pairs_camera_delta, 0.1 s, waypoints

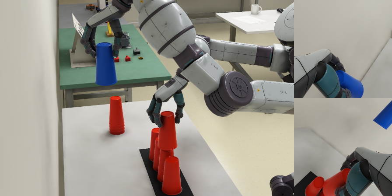R 76 83 1560, 1 92 39, -95 13 -29, 51, tips 22 20 153, 30 90 155, 5 92 155. L -144 -159 1417, 2 92 39, 98 7 -20, 51, tips 21 -20 153, 30 -91 154, 6 -91 154. Base. Camera 964, -2 -92 -39

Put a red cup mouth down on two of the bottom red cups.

R: position x=+10 y=+9 z=-16 rotation rx=-0.2 ry=-0.2 rz=-0.1 grip=-14 thumb thumb_x=+0 thumb_y=+6 thumb_z=+0 index index_x=+0 index_y=-3 index_z=+0 middle middle_x=+0 middle_y=-2 middle_z=+0 | L: position x=+0 y=+0 z=+1 rotation rx=+0.2 ry=-0.1 rz=+0.1 grip=-14 thumb thumb_x=+0 thumb_y=-6 thumb_z=+0 index index_x=+0 index_y=+2 index_z=+0 middle middle_x=+0 middle_y=+3 middle_z=-1 | base forward=+1 left=+0 turn_left=+0.0
